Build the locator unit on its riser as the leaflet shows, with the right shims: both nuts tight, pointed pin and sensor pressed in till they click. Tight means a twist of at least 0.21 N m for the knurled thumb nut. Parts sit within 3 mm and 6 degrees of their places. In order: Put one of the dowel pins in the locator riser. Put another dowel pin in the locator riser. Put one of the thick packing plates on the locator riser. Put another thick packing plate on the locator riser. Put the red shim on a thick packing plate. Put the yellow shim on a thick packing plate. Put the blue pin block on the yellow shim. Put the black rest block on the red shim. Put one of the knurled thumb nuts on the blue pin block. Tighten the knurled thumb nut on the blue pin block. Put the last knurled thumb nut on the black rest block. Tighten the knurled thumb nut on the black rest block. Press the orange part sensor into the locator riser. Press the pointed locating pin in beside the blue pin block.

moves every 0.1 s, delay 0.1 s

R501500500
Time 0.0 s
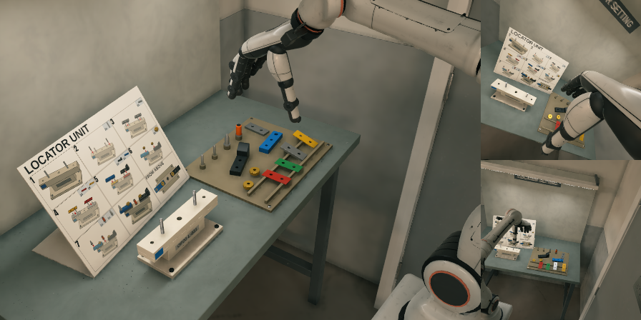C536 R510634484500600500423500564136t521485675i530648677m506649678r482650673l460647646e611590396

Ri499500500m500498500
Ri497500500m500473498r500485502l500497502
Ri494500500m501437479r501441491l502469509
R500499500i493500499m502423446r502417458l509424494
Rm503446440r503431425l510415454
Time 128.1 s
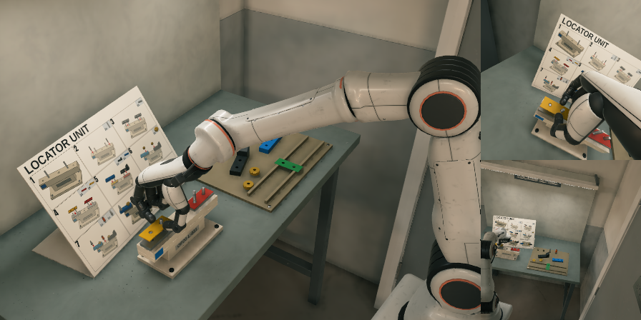C536 R452698458492599485415501553012t525542655i525587657m509563593r485559583l469558575e575593417

hold
R501499500
R501499500
R501502500
R501506500
R501509501
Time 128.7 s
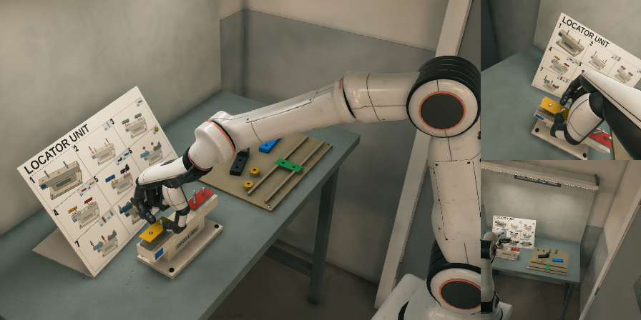C536 R452700458492599485415501553012t525542655i525587657m509563593r485559583l469558575e575593417

R501508501
R501505500
R501502500
hold
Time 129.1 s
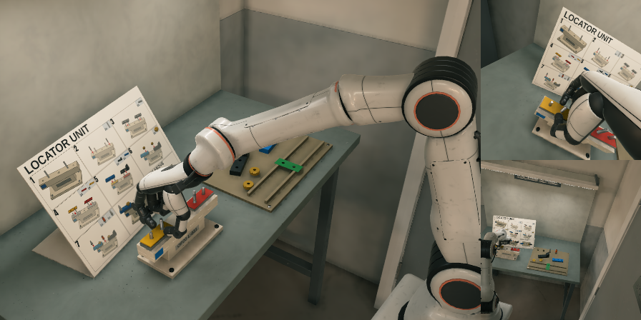C536 R453703458492599485415501553012t525542655i525587657m509563593r485559583l469558575e574594417

Ri501493497
Rt501507497i500496498m500500501l500500501
Rt501506497i500497499m500499503r500500502l501499502
R501500501t500505498m500499502l501499502
Rt500502500i501499500m500500499r500499500l501500500
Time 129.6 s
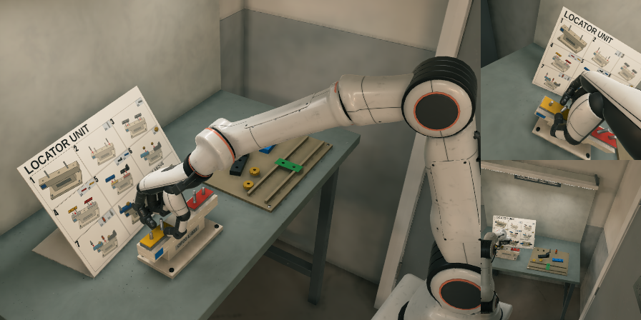C536 R453703458492599485415501553012t525542655i525587657m509563595r486559584l469558576e573594418

Rt499500500i500501500r500500498l500501498
Rt500498500
Rt500498500i500502500
Rt500497500i500503500
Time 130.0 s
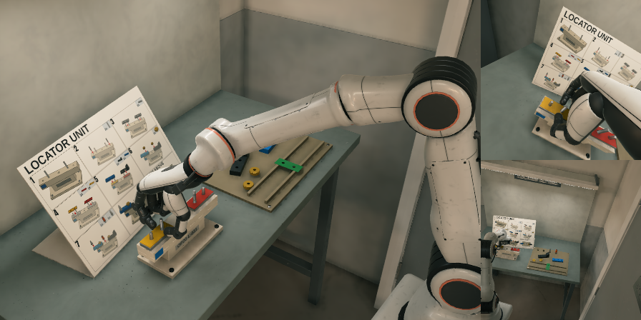C536 R452703458492599485415501553013t525541655i525588657m509563593r486559582l469558575e573594418

Rt499493501i499507500m500500502r500500502l501499502
Rt498489500i499510499m500499506r500501505l501497504
Rt498493500m499500508r500500505l501498505
Rt499500499i499504500m499500508r500500505l501498504
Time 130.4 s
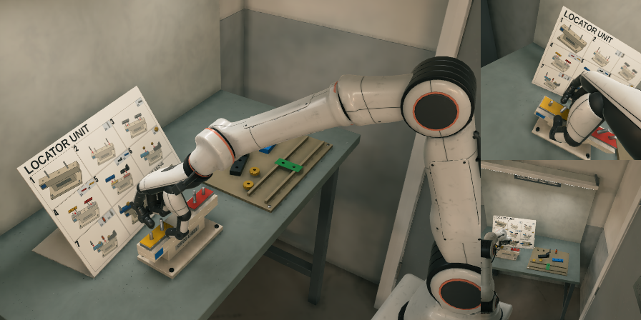C536 R452703458492599485415501553026t524532655i524597656m509562597r486559586l469556578e573594418

R502497500m500500506l501499503
R502492499r500500503l500500502
R502485499r500500503l500500502
R502477500m500500501l500500502
